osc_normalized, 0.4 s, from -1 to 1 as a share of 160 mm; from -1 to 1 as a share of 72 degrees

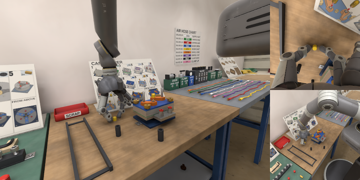R 448 363 23, 0 0 -100, 58 -81 0, 27, tips 0 -26 175, 30 124 157, 0 25 178, -30 125 157. Base. Camera -57 367 241, 96 -19 -22, -21 -98 -6

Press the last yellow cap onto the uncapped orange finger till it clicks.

[0.000, 0.000, 0.000, 0.000, 0.000, 0.000, 0.77, 0.000, 0.022, 0.001, 0.000, 0.000, 0.000, 0.000, -0.040, -0.001, 0.000, 0.000, 0.000, 0.000, 0.000, 0.000]
